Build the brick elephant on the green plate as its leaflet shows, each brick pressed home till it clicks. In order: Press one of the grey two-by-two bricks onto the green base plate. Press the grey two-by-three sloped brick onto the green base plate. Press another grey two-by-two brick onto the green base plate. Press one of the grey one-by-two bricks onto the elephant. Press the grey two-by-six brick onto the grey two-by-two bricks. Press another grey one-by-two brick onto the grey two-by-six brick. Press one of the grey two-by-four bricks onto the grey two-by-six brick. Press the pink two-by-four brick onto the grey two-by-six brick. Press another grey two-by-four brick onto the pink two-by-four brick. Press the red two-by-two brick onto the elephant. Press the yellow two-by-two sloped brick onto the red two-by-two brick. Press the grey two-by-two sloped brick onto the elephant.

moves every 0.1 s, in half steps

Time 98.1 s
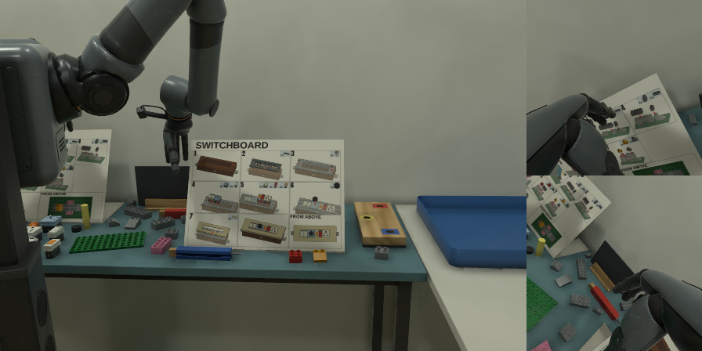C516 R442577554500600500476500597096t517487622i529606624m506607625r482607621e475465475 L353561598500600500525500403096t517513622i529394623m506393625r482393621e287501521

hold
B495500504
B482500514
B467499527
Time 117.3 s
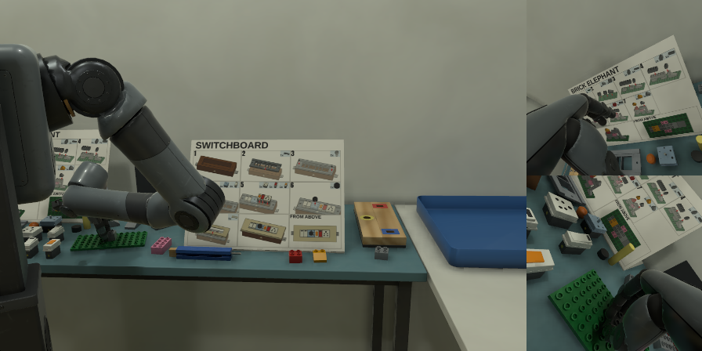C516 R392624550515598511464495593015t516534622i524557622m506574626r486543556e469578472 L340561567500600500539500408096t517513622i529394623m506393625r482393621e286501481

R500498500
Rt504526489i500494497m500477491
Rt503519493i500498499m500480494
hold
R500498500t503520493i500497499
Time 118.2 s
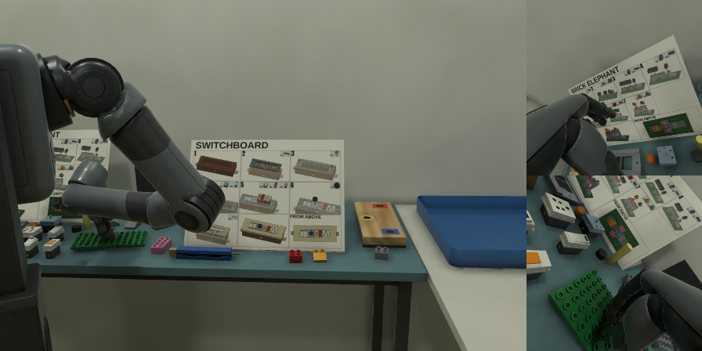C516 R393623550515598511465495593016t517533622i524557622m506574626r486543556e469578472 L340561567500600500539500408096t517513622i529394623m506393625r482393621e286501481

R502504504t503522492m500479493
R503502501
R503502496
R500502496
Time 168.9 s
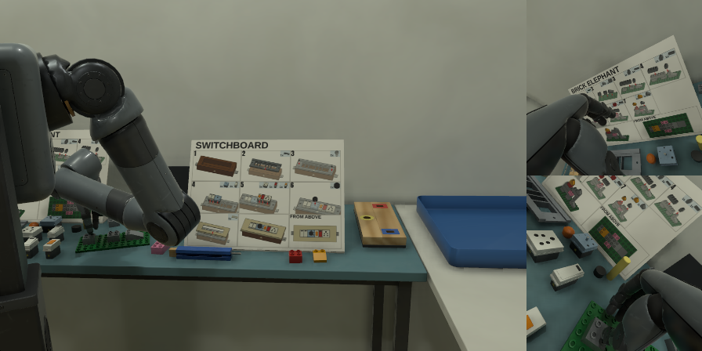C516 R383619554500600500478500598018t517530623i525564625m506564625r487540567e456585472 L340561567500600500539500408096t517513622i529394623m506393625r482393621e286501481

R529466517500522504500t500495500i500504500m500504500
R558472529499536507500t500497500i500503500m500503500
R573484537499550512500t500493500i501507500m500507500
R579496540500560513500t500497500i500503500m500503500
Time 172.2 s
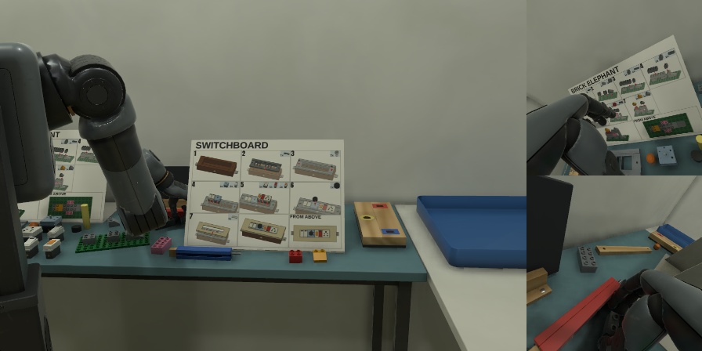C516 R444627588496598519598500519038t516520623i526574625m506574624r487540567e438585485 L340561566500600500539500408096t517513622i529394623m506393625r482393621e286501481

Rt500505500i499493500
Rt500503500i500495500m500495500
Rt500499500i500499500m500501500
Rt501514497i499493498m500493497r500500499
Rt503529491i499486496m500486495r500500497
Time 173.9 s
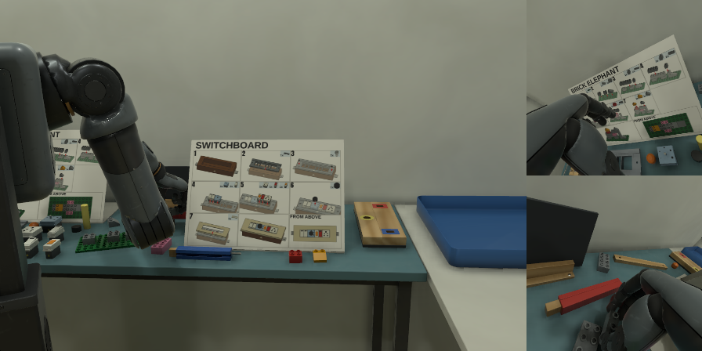C516 R435618581490598517587500549026t517524623i525567624m506566624r487541558e445588473 L340561567500600500539500408096t517513622i529394623m506393625r482393621e286501481

R447488453498426501500t502520495i499490497m500491497r500501499e558492443
R448492455499424503500t502520494i499489497
R448492455499424503500t502519495i499490497
R446492451499426503500t502517496m500492497
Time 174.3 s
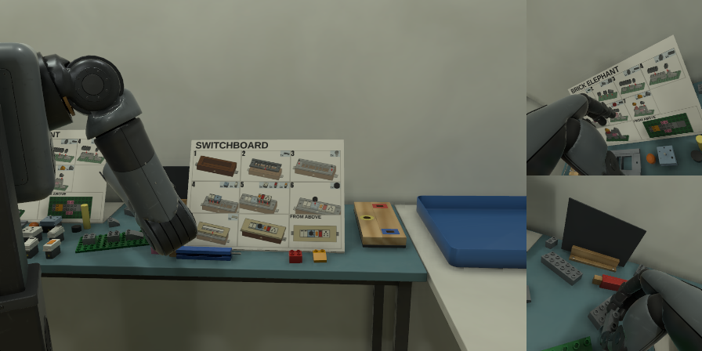C516 R423615571483598509547500588025t516525623i525567624m506566624r486542556e458585462 L340561567500600500539500408096t517513622i529394623m506393625r482393621e286501481

R444496452499428503500t502516496
R447502453501436502500t502515496i499491498m500493497e554472490
R451510458501450502500i499492498
R465518471498466501500t502514497m500494498
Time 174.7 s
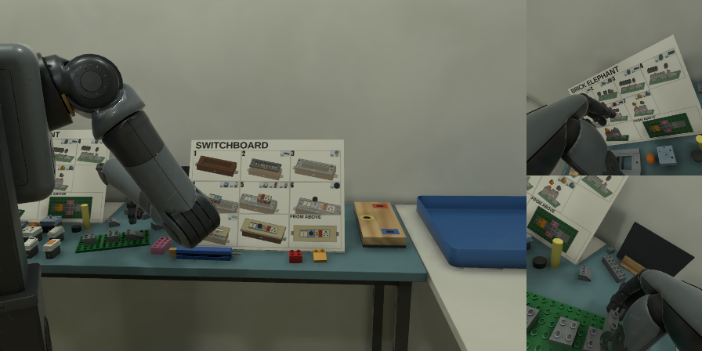C516 R410615559480598499495500600025t516525623i525567625m506566624r486542556e468580459 L340561567500600500539500408096t517513622i529394623m506393625r482393621e286501481

R481522485498480501500
R493518495t502511497i499493498m500495498
R499510498t502509499i500494499m500496499
R501502502500498500500
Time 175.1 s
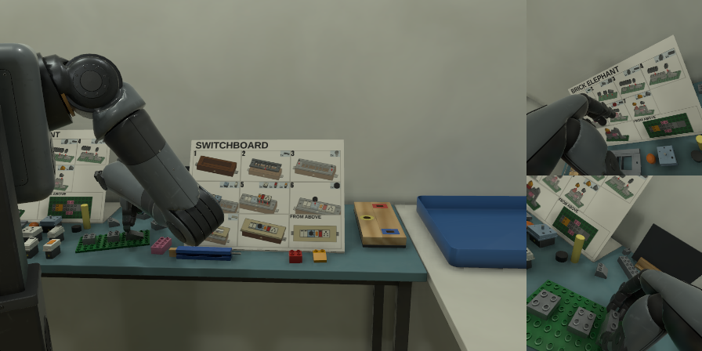C516 R407618557480598497486500599026t516524623i525567625m506566624r486542556e469579458 L340561567500600500539500408096t517513622i529394623m506393625r482393621e286501481

Rt502510498
hold
R502502499500504500500t501508498i500495499m500497499
R503506496500510500500
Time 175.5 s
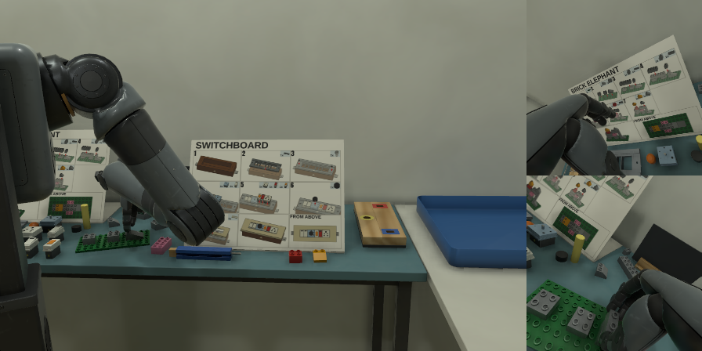C516 R407618557481598497485500599026t517524623i525567625m506566625r486542556e469579459 L340561567500600500539500408096t517513622i529394623m506393625r482393621e286501481

R503508496500510500500t501507499
R502506499
R504506503t501508498
R502508504t501510498i500494498m500496499
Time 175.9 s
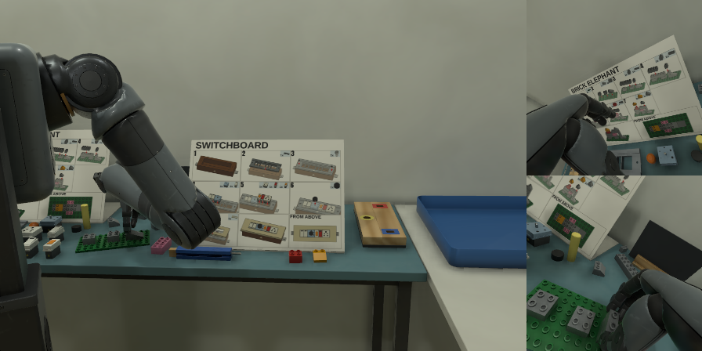C516 R408619556480598498490500600026t517524623i525567625m506566624r486542556e468580457 L340561566500600500539500408096t517513622i529394623m506393625r482393621e286501481

Rt501512497i500493498
R498508501t501516496i499492498m500495498
R499508498t501518496m500494498
R500508496i499491498
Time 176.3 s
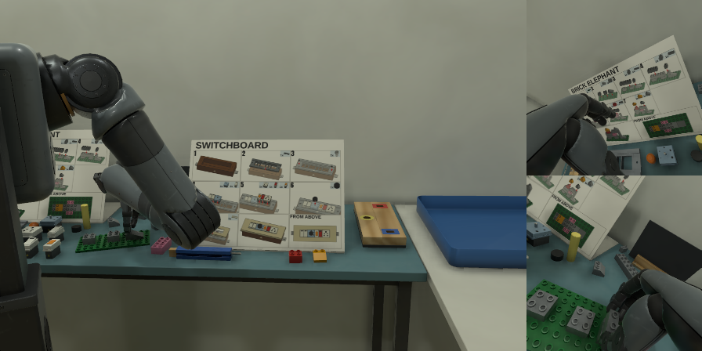C516 R408620557480598498490500600025t517524623i525566625m506565624r486542556e468580457 L340561566500600500539500408096t517513622i529394623m506393625r482393621e286501481

R503508496t503528491i499485495m500488495r500500501
R505510497t505537484i498479492m500482491
Rt505538484m500481491
R504512500t506539484i498477492m500479491r500500499
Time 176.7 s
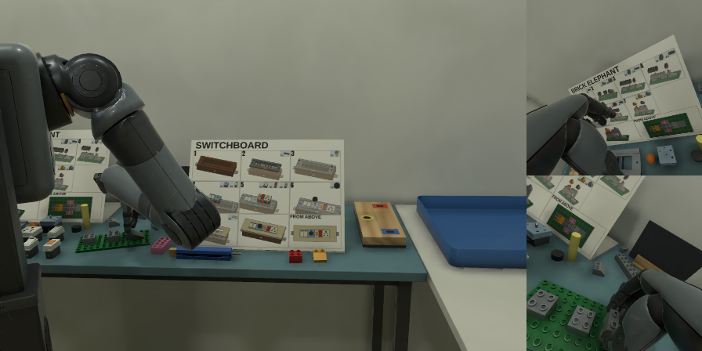C516 R408620557480598499490499600024t516526623i525567625m506566624r486542557e468580457 L340561566500600500539500408096t517513622i529394623m506393625r482393621e286501481

R503514501t506538483
R502518499t506539483
R501522497
R503526496
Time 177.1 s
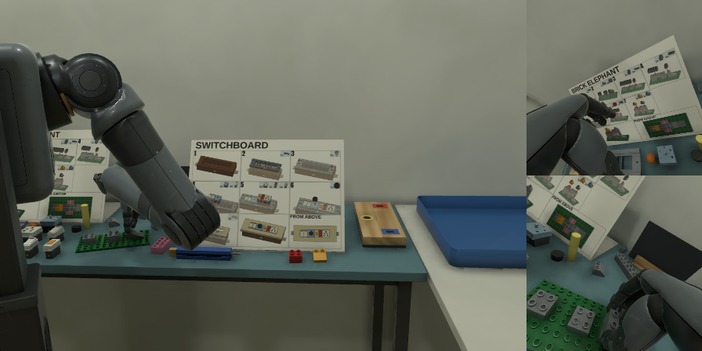C516 R408620557480598499490499600024t516526623i525566625m506566625r486542556e468580457 L340561566500600500539500408096t517513622i529394623m506393625r482393621e286501481

R503530496
R501502502498500501500
R501502502497500499500
hold
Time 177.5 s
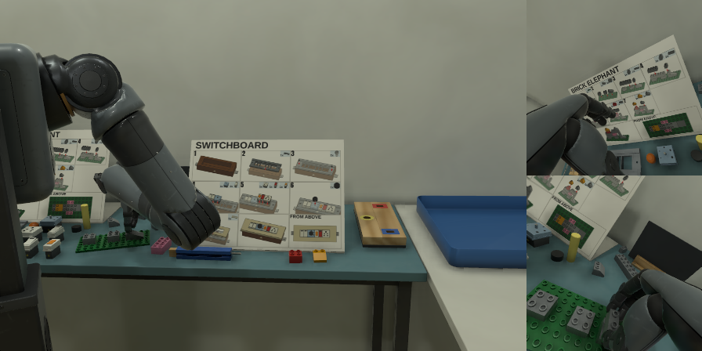C516 R408620557480598499490499600024t515526623i525567625m506566625r486542556e468580457 L340561566500600500539500408096t517513622i529394623m506393625r482393621e286501481

hold
hold
hold
R501498497497500499500
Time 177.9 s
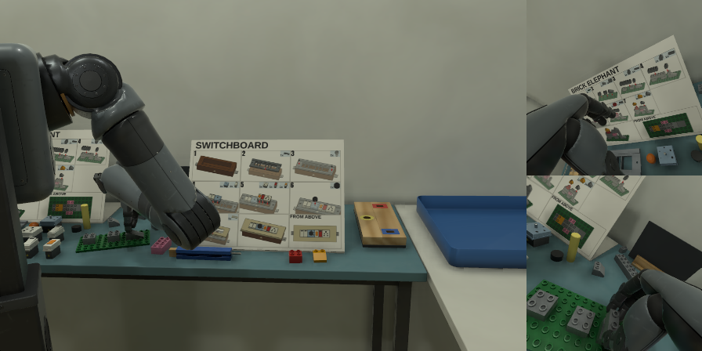C516 R408620557480598499490499600024t514527623i525567625m506566625r486542556e468580457 L340561566500600500539500408096t517513622i529394623m506393625r482393621e286501481

R500494496t507537484i498478492
R501492497t507536485i498479492m500480490
hold
hold
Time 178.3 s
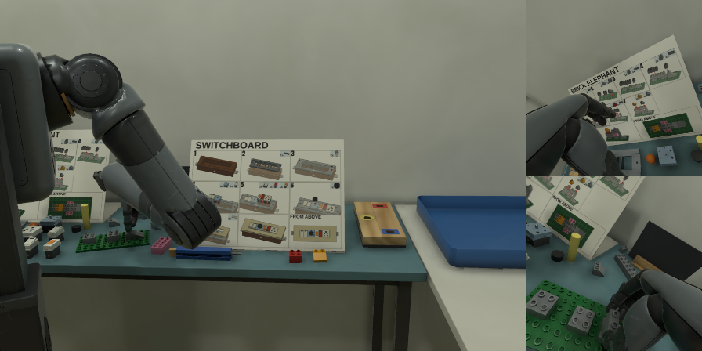C516 R408618556481598498490500600024t514527623i525567625m506566625r486542556e468580457 L340561567500600500539500408096t517513622i529394623m506393625r482393621e286501481

Rt507529490i499482494m500483492r500501500
R498502501500502500500t506525492i499485495m500485493
R497502499500510500500
R496502497500518500500
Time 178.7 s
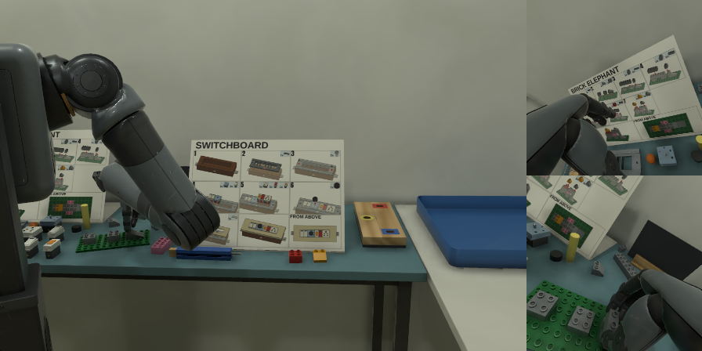C516 R408619556480598498492500600024t516526623i525567625m506566625r486543556e467581457 L340561567500600500539500408096t517513622i529394623m506393625r482393621e286501481

R496504497t505527491i499484495
R498504501500504500500
R502504504t505528490i499483495m500485493
R504504503
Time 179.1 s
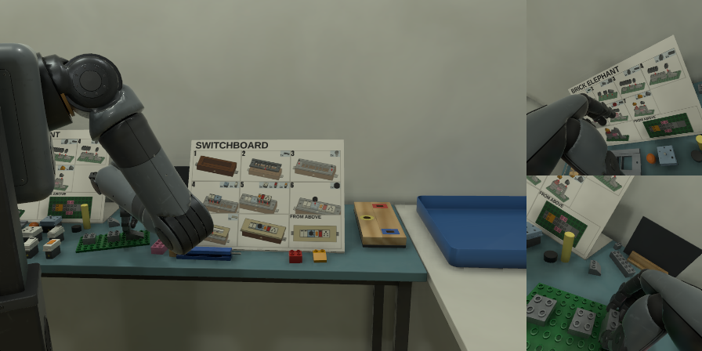C516 R407619556480598499499500600024t516526623i525567625m506566625r486543556e465582456 L340561566500600500539500408096t517513622i529394623m506393625r482393621e286501481

R504504498
R502504495t504532488i498481494m500483492
R500504496t505536486i498479493m500481491
R495504496t505539483i498477492m500479490
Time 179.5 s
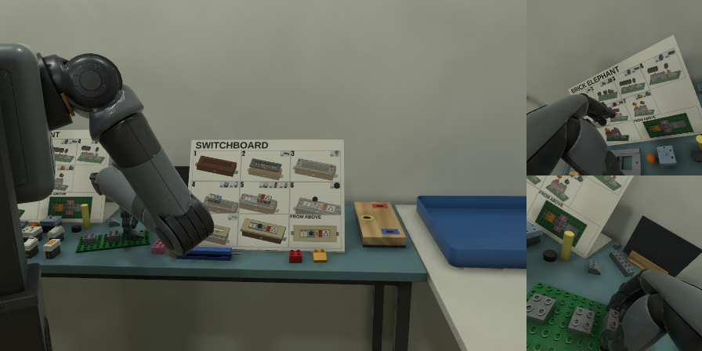C516 R408620556480598500499500600024t516526623i525567625m506566625r486543556e465582455 L340561566500600500539500408096t517513622i529394623m506393625r482393621e286501481

R495504498i498477491
R496506502
Rm500479489
R501508502
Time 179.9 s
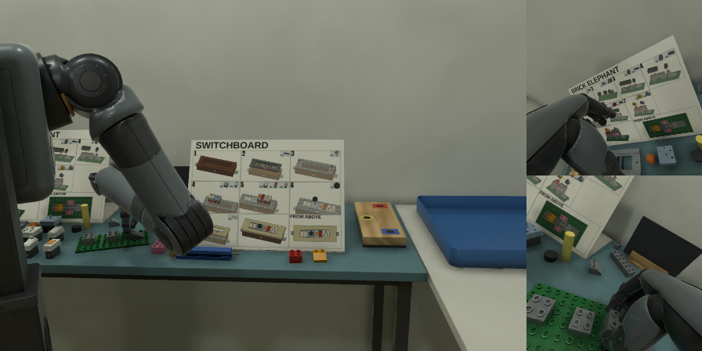C516 R407620556480598500499500600024t515526623i525567625m506566625r486543556e464582455 L340561566500600500539500408096t517513622i529394623m506393625r482393621e286501481

R502512499
R501516497
R503520496t507538484i498478492m500480490
R503522496
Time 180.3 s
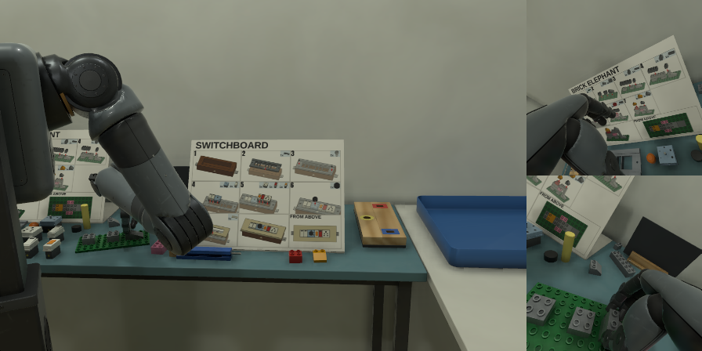C516 R407620556480598501499499600024t515526623i525567625m506566625r486543556e465582455 L340561566500600500539500408096t517513622i529394623m506393625r482393621e286501481

R502526495
R502530495
R501502502500500500500
R500492504498500501500
